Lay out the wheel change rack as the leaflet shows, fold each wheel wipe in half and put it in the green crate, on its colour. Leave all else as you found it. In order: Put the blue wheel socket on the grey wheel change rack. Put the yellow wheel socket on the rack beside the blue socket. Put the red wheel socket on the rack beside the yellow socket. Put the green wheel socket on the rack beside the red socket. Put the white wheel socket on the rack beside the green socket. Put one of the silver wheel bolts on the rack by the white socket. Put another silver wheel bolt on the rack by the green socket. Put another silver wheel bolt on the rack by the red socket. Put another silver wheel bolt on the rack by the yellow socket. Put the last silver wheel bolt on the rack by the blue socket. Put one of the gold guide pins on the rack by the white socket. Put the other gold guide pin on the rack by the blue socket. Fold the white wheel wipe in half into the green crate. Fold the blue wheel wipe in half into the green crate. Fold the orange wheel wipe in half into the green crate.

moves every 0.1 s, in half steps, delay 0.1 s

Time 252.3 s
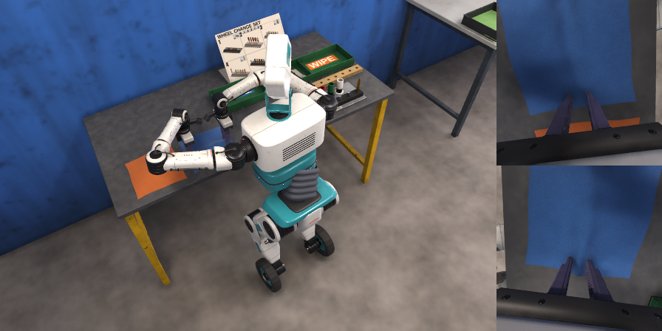C549 R441859608500600500455500589030e508780641 L396859586500600500545500411030e384786512

R498502501 L498502501
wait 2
L500502500
R500502500
hold
R500504500 L500504500
R500506500 L500506500
R500508500 L500508500
R500508500500500500495 L500508500500500500495
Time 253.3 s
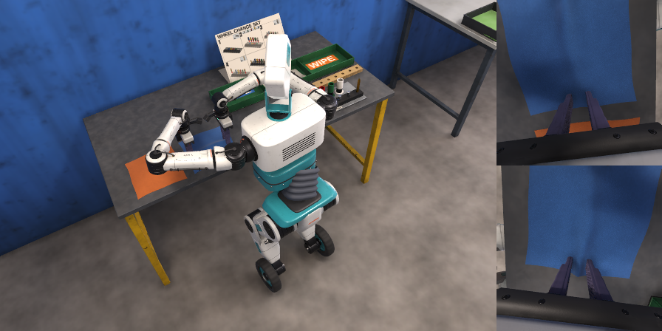C549 R441859608500600500455500589029e508780641 L396859586500600500545500411030e384786512

hold
hold
L500510500
hold
R500510500 L500508500
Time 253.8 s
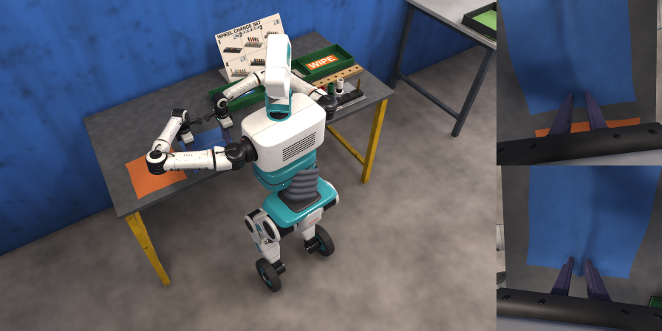C549 R441859608500600500455500589025e508780641 L396859586500600500545500411025e384786512

R500508500499500498494 L500508500499500498494
hold
R500510500500500500495 L500508500500500500495
hold
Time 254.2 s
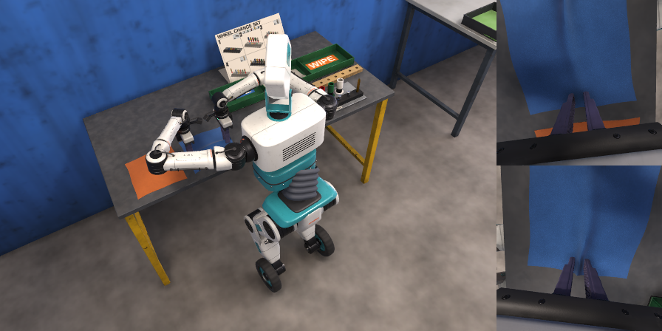C549 R441859608500600500455500589020e508780641 L396859586500600500545500411020e384786512

R501508497499498498494 L499510498500500500494
hold
R503508496499500498497 L499508498499500498497
R503510496
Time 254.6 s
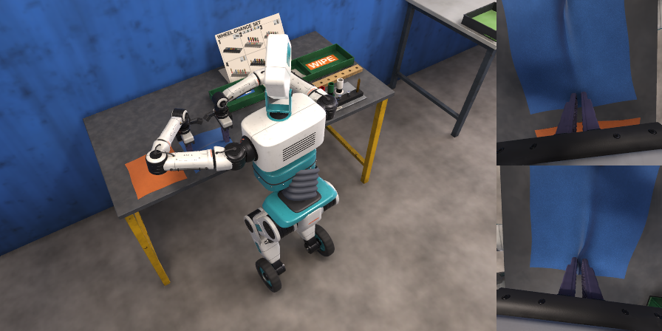C549 R441859609499600500455499589010e508780641 L396859586499600500545501411010e384786512

R503508496499500498497 L500508500500500500503
hold
R498500501500500500505 L498502501
hold
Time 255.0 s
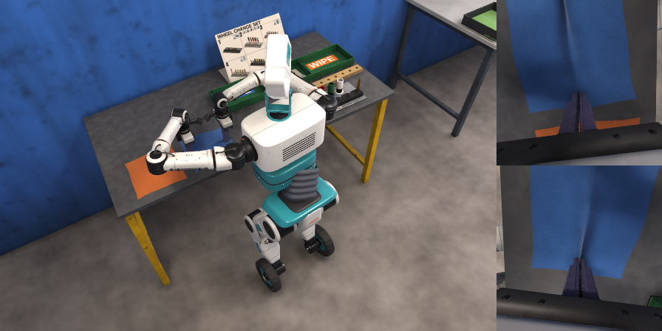C549 R441859608499600500455499589002e508780641 L396859586500600500545500411005e384786512

R500502500
hold
hold
R500502500500500500495 L500496500
L500490500
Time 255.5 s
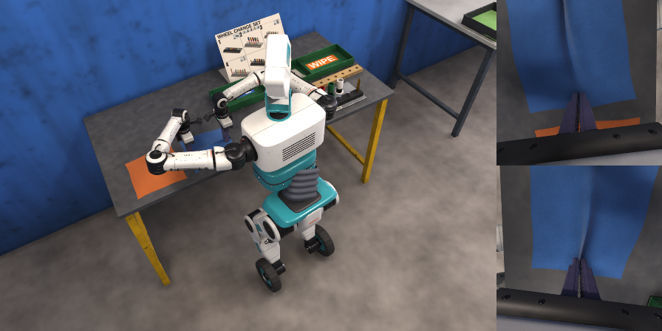C549 R441859608499600500455499589005e508780641 L396859586500600500545500411004e384786512

L500482500
L499478498500500500540
L501484497500500500540
L504494496499500498540
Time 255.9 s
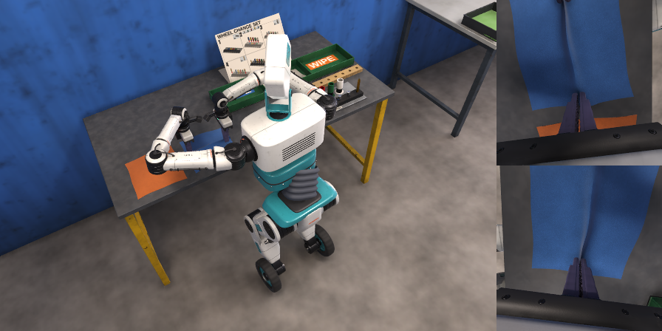C549 R441859608499600500455499589002e508780641 L396855586500600500545500411004e384785511

L504500498499500498540
L502504499500500500536
L501508502
L500510500
